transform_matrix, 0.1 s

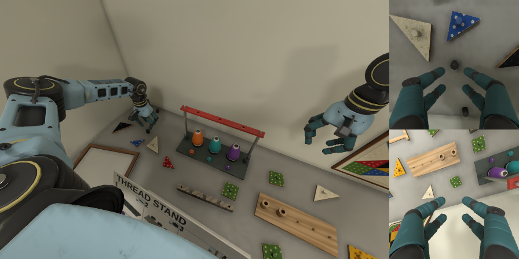R 512 -161 275, 0 0 -100, 27 96 0, 29, tips 19 -23 131, 19 22 131, -19 23 131, -19 -22 131. L 467 494 51, 0 0 -100, -10 100 0, 32, tips 19 24 131, 19 -24 131, -19 -24 131, -19 24 131. Base. Head 28 50. Camera 122 37 631, 56 30 -77, 47 -88 0
right matrix: -0.962 0.274 -0.003 0.512 0.274 0.962 0.000 -0.161 0.003 -0.001 -1.000 0.275; gripper: 0.029; thumb: 0.019 -0.023 0.131; index: 0.019 0.022 0.131; middle: -0.019 0.023 0.131; ring: -0.019 -0.022 0.131
left matrix: -0.995 -0.098 -0.003 0.467 -0.098 0.995 -0.004 0.494 0.004 -0.003 -1.000 0.051; gripper: 0.032; thumb: 0.019 0.024 0.131; index: 0.019 -0.024 0.131; middle: -0.019 -0.024 0.131; ring: -0.019 0.024 0.131
base: 0.000 0.000 0.000
head: 0.492 0.876

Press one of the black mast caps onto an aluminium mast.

right matrix: -0.969 0.248 -0.001 0.512 0.248 0.969 -0.001 -0.167 0.000 -0.002 -1.000 0.276; gripper: 0.030; index: 0.019 0.023 0.131; ring: -0.019 -0.021 0.130
left matrix: -0.995 -0.098 -0.002 0.467 -0.098 0.995 -0.003 0.495 0.003 -0.003 -1.000 0.051; thumb: 0.019 0.025 0.131; middle: -0.019 -0.023 0.131; ring: -0.019 0.023 0.131
head: 0.489 0.876
